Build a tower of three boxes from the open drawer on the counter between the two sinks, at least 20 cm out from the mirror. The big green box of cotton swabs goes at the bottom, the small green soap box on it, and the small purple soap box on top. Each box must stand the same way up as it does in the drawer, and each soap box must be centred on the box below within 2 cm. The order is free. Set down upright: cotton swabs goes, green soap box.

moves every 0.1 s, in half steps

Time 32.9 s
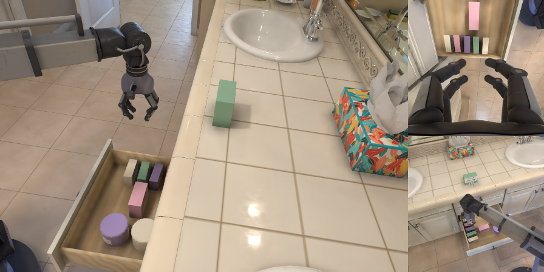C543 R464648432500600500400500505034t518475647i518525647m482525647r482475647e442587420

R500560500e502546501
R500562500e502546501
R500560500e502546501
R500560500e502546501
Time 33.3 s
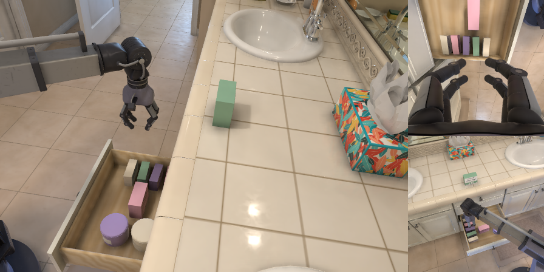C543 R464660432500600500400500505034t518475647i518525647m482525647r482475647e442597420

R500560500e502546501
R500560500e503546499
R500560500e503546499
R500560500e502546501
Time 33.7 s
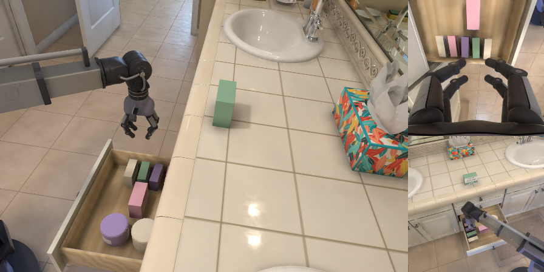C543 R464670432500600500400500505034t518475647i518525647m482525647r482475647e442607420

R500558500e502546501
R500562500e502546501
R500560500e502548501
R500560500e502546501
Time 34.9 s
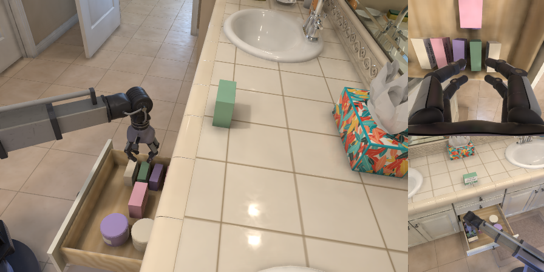C543 R464700432500600500400500505034t518475647i518525647m482525647r482475647e442637420

R500544500e502544501
R500532500e502532501
R500520500e503520499
R500510500e503510499
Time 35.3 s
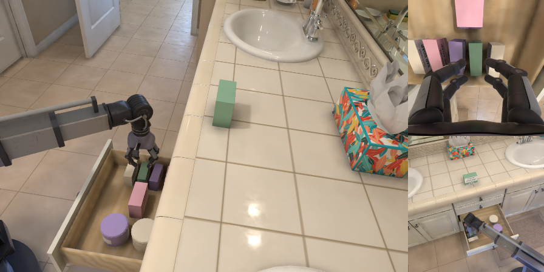C543 R464706432500600500400500505034t518475647i518525647m482525647r482475647e442644420

hold
R500502500
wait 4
R502500501500502500500
hold
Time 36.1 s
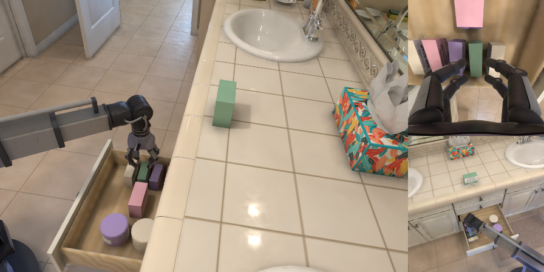C543 R464706433500600500400500505034t518475647i518525647m482525647r482475647e442645420

hold
hold
R500504500
R500518500e501518498
R500536500e501534498
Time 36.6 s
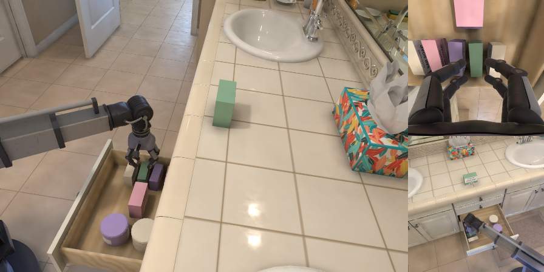C543 R464707433500600500400500506034t518475647i518525647m482525647r482475647e442646420

R500548500e501544498
R500552500e501548498
R500546500e501546498
R500530500e500530500
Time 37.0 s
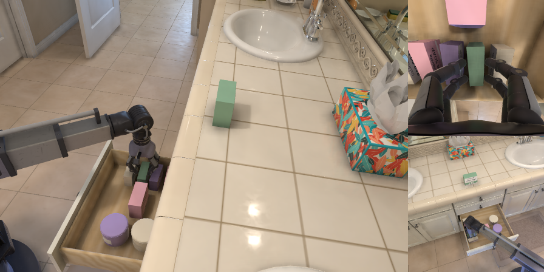C543 R464717433500600500400500506033t518475647i518525647m482525647r482475647e442656420

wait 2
Rm500502500
hold
Rm500501500
Rt500505500i500495500m500496500r500505500
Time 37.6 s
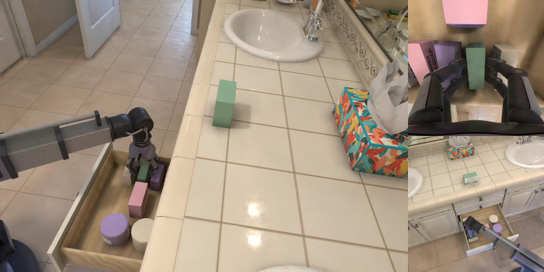C543 R464718433500600500400500506034t518475647i518525647m482525646r482476647e442657420

hold
Rt500505500i500495500m500495500r500505500
Rt500502499i500496499m500497499r500504499
Rt500506498i500490497m500492497r500509497
Rt500509496i500485494m500487495r500514495
Rt500510497m500487496
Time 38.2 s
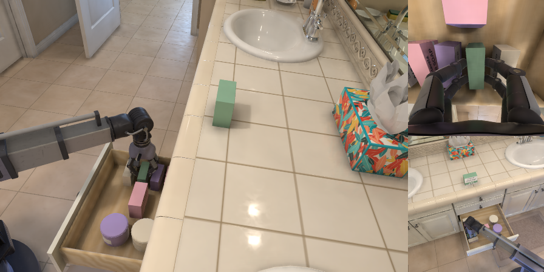C543 R464718433500600500400500506027t518478647i518522647m482522646r482479647e442657420

Rt500509497i500486495
Ri500487496
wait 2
R500498500
R500490500e501490498
R500476500e501476498
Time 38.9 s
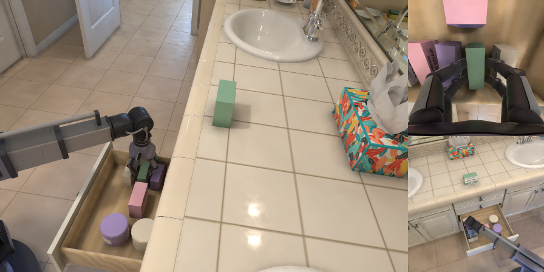C543 R464717433500600500400500506027t518478646i518522646m482522646r482479647e442656420

R500460500e501462498
R500448500e501454498
R500438500e500452500
R500440500e500454500
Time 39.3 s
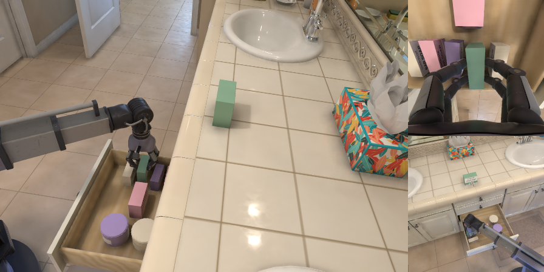C543 R464708433500600500400500506027t518478646i518522646m482522646r482479646e442647420

R500440500e500454500
R500438500e501452498
R498440499e501454498
R498440499e501454498
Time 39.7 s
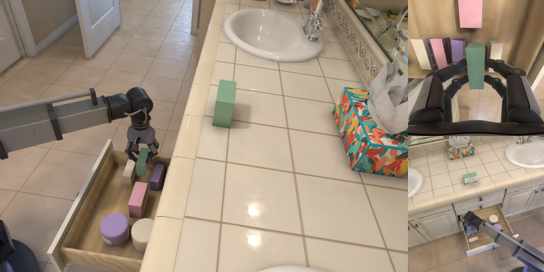C543 R464699433500600500400500506027t518478646i518522646m482522646r482479646e442637420

R500442500e502454501
R502440501e502452501
R500442500e502454501
R500442500e502452501
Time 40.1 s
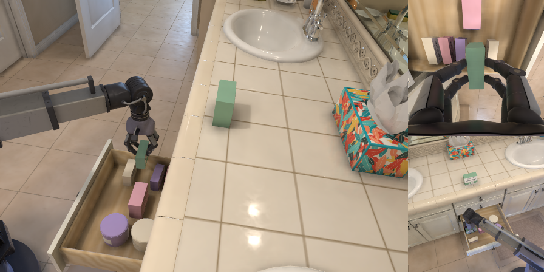C543 R464688433500600500400500506027t518478646i518522646m482522646r482479646e442627420

R500450500e503452499
R500466500e503466499
R500484500
hold
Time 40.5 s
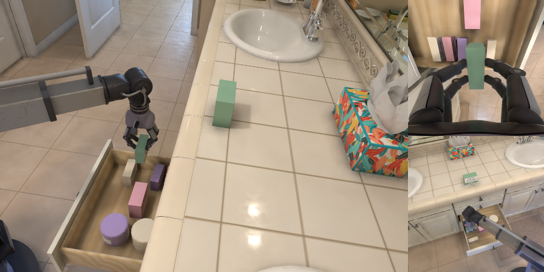C543 R464682433500600500400500506027t518478646i518522646m482522646r482479646e442620420

hold
hold
R500494500
R500486500e500488500
R500478500e501480498
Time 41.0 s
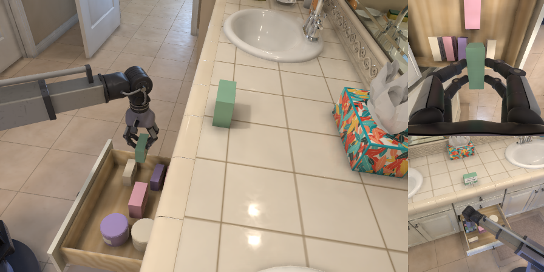C543 R464680433500600500400500506027t518478646i518522646m482522646r482479646e442619420

R500472500e500474500
R500466500e500466500
R500460500e500460500
R500454500e500456500
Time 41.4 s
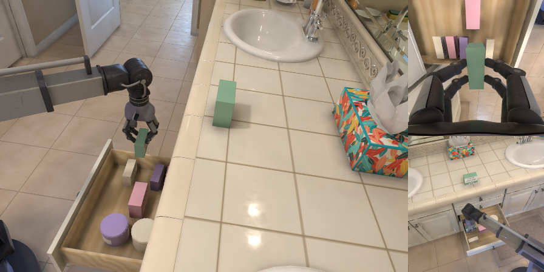C543 R464673433500600500400500506027t518478646i518522646m482522646r482479646e442613420

R500446500e500454500
R498440499e500452500
R500438500e500452500
R500440500e503454499
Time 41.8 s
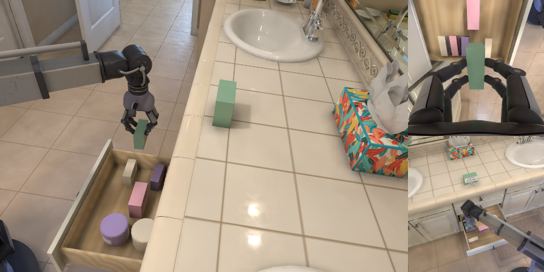C543 R464663433500600500400500506027t518478646i518522646m482522646r482479646e442602420

R500440500e503454499
R500440500e500454500
R500438500e502454501
R500438500e502452501
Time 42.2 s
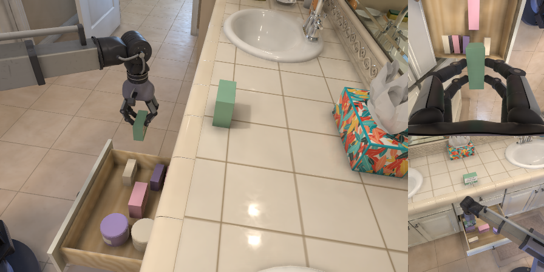C543 R464653433500600500400500506027t518478646i518522646m482522646r482479646e442593420

R500438500e502454501
R500440500e502454501
R500438500e502452501
R500440500e502454501
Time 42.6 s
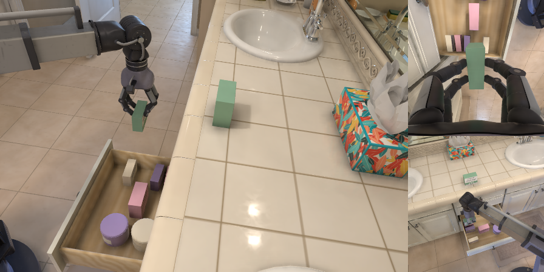C543 R464644433500600500400500506027t518478646i518522646m482522646r482479646e442582420

R500438500e502454501
R500438500e502454501
R500440500e500454500
R500440500e502454501
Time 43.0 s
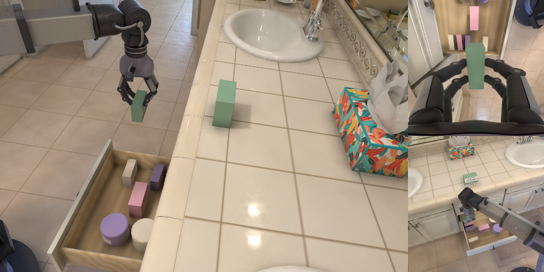C543 R464633433500600500400500506027t518478646i518522646m482522646r482479646e442572420

R500440500e502454501
R500438500e500454500
R500438500e500454500
R500438500e501454498
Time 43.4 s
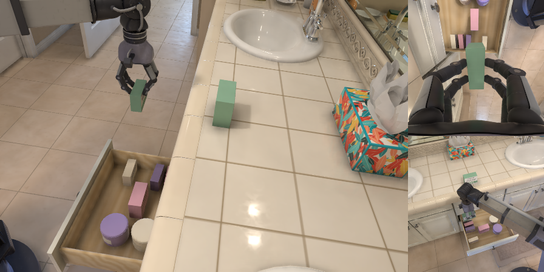C543 R464623433500600500400500506027t518478646i518522646m482522646r482479646e442562420

R498438499e501454498
R498440499e500454500
R500440500e502454501
R500438500e502454501
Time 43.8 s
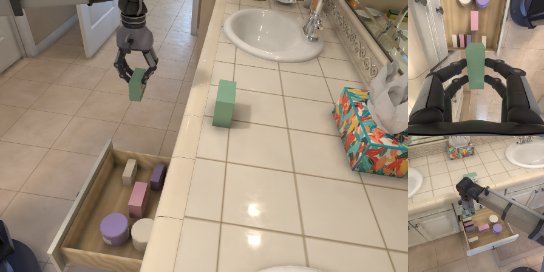C543 R464613433500600500400500506027t518478646i518522646m482522646r482479646e442553420

R500440500e502452501
R500440500e502454501
R500440500e502454501
R500438500e502454501
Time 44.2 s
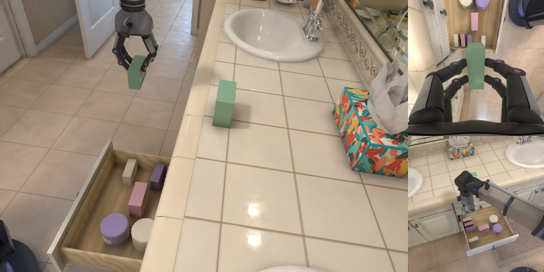C543 R464603432500600500400500506027t518478646i518522646m482522646r482479646e442542420

R500440500e502454501
R500440500e502454501
R500440500e502454501
R500442500e502454501
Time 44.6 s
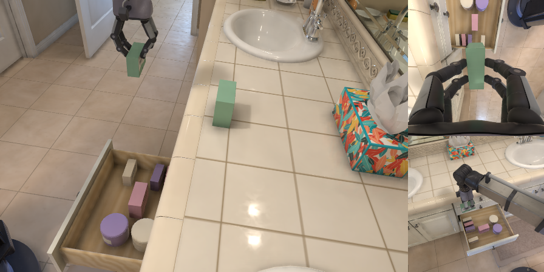C543 R464594432500600500400500506027t518478646i518522646m482522646r482479646e442532420

R500446500e502454501
R500452500e502454501
R500462500e502464501
R500474500e502474501
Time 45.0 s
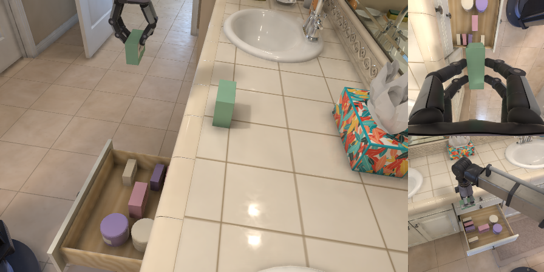C543 R464584432500600500400500506027t518478646i518522646m482522646r482479646e442523420

R500484500e502486501
R500492500
hold
hold
hold
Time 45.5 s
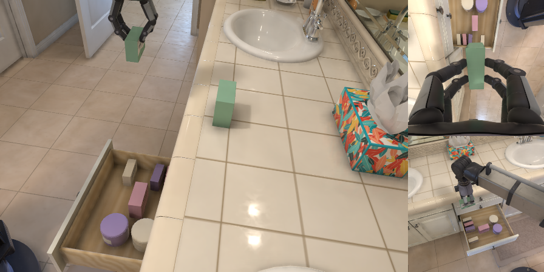C543 R464583433500600500400500506027t518478646i518522646m482522646r482479646e442521420

hold
R520498491
R540498480
R564500468500502500500
R576502464500504500500
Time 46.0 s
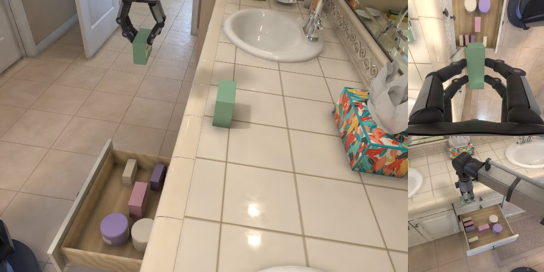C543 R471582429500600500400500506027t518478646i518522646m482522646r482479646e448521417

R589500458500504500500
R593500454500504500500
R597500451500504500500
R597500451
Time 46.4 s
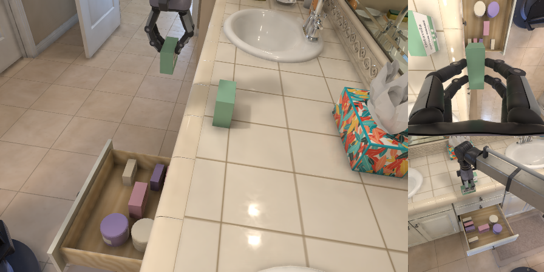C543 R490582420500600500400500509027t518478646i518522646m482522646r482479646e467521410

R596500453498504499500
R594500452
R594500452500504500500
R592500455
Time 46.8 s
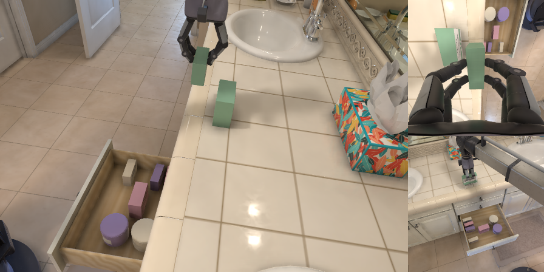C543 R510583410500600500401500512027t518478646i518522646m482522646r482479646e486521402

R579500461500504500500
R564500468
R544498477
R530498485
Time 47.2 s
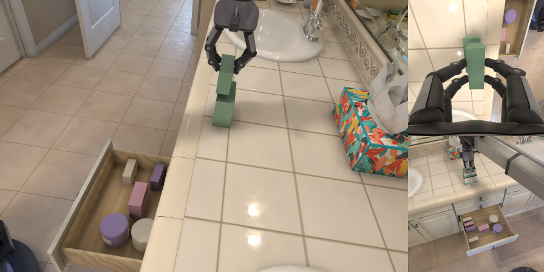C543 R523583403499600500401499513027t518478646i518522646m482522646r482479646e500521397

R514500492
hold
R500500500
hold
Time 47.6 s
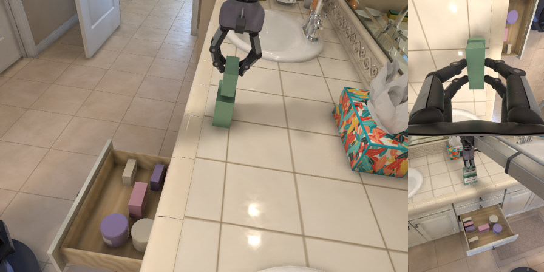C543 R525583402500600500401500513027t518478646i518522646m482522646r482479646e501521396

R500500500
R499508502e497508501
R499518502e497520501
R500524500e497524501
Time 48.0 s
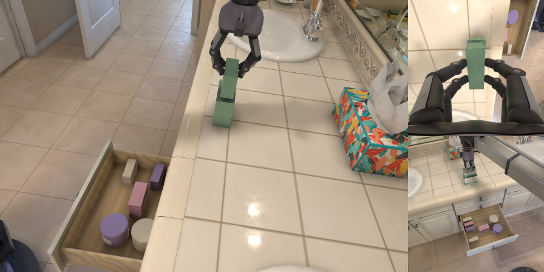C543 R525585402500600500401500513027t518478646i518522646m482522646r482479646e501523396

R500516500e498516499
Rm500489497r500514495
hold
hold
Rt500508497i500489497m500490497r500512496
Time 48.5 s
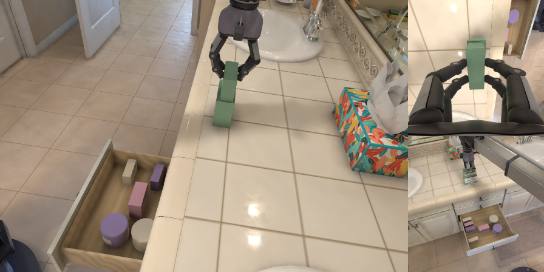C543 R525586402500600500401500513027t518479646i518522647m482522646r482479646e501525396

Rt500503499i500495499m500496499r500505499
Rt500499500i500501500m500501500r500499500
Rt500499500
Rt500498500i500501500m500501500r500498500
Rt500498500i500502500m500502500r500498500
Rt500496500i500505500m500505500r500495500
Rt500491500i500510500m500510500r500490500
Rt500486500i500514500m500514500r500486500
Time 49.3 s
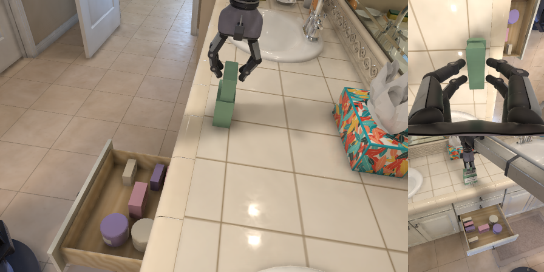C543 R525586402500600500401500513041t518472647i518529647m482529646r482472647e501525396

Rt500483500i500516500m500517500r500483500
Rt500486500i500514500m500514500r500485500
hold
Rt500496500
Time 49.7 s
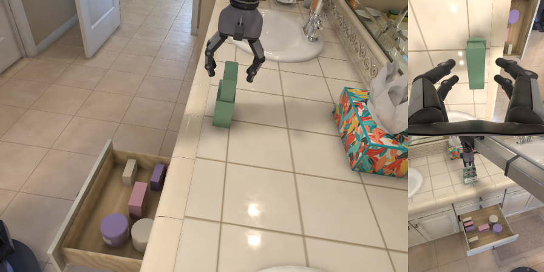C543 R525586402500600500401500513075t518454647i518545647m482546647r482454647e501525396

hold
hold
R503500518
R506500541
R508500568
